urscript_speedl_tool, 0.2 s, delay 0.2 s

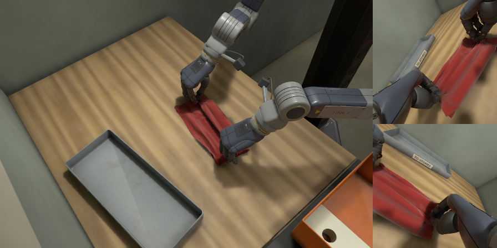R -1 723 622, 0 100 0, -88 0 -48, 0, tips 16 45 122, 23 56 127, 5 50 125, -13 47 122, -28 49 109. L 96 724 424, 1 100 0, 99 -1 12, 0, tips 16 -40 125, 22 -52 126, 5 -50 126, -13 -47 122, -28 -48 110. Base. Camera 1574, -4 81 58, 100 5 0

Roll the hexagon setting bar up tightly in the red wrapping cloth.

speedl(in_tool([0.002, -0.011, 0.021, 0.00, 0.00, 0.00]), a=5) # right
rq_move(255) # right
set_thumb([0.000, 0.000, 0.000]) # right
set_index([0.000, 0.000, 0.000]) # right
set_middle([0.000, 0.000, 0.000]) # right
set_ring([0.000, 0.000, 0.000]) # right
set_little([0.000, 0.000, 0.000]) # right
speedl(in_tool([0.008, 0.019, 0.016, 0.00, 0.00, 0.00]), a=5) # left
rq_move(255) # left
set_thumb([0.000, 0.000, 0.000]) # left
set_index([0.000, 0.000, 0.000]) # left
set_middle([0.000, 0.000, 0.000]) # left
set_ring([0.000, 0.000, 0.000]) # left
set_little([0.000, 0.000, 0.000]) # left
set_base([0.000, 0.000, 0.00])
